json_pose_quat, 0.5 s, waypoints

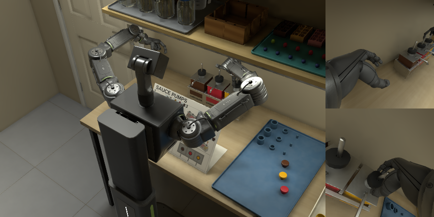R 626 -114 201, 0 0 -100, 100 -8 0, 51, tips 12 8 104, 20 72 105, 5 71 105, -8 33 50, -18 33 44. L 580 359 243, -16 -62 -76, -97 26 0, 49, tips 13 -8 104, 20 -70 106, 5 -70 106, -8 -34 55, -18 -33 50. Base. Camera -767 -805 1391, 56 50 -66, 62 -78 -6
{"right": {"position": [0.626, -0.114, 0.201], "rotation": [0.001, -0.735, -0.678, -0.001], "gripper": 0.051, "thumb": [0.012, 0.008, 0.104], "index": [0.020, 0.072, 0.105], "middle": [0.005, 0.071, 0.105], "ring": [-0.008, 0.033, 0.050], "little": [-0.018, 0.033, 0.044]}, "left": {"position": [0.580, 0.359, 0.243], "rotation": [0.270, 0.573, -0.745, 0.211], "gripper": 0.049, "thumb": [0.013, -0.008, 0.104], "index": [0.020, -0.070, 0.106], "middle": [0.005, -0.070, 0.106], "ring": [-0.008, -0.034, 0.055], "little": [-0.018, -0.033, 0.050]}, "base": [0.000, 0.000, 0.000]}

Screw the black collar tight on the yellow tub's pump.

{"right": {"position": [0.625, -0.113, 0.201], "rotation": [0.001, -0.618, -0.786, 0.001], "gripper": 0.054, "thumb": [0.013, 0.006, 0.104], "middle": [0.005, 0.073, 0.105], "ring": [-0.008, 0.034, 0.055], "little": [-0.017, 0.033, 0.049]}, "left": {"rotation": [0.270, 0.573, -0.745, 0.210], "thumb": [0.013, -0.008, 0.105], "middle": [0.005, -0.070, 0.105], "little": [-0.018, -0.032, 0.050]}}
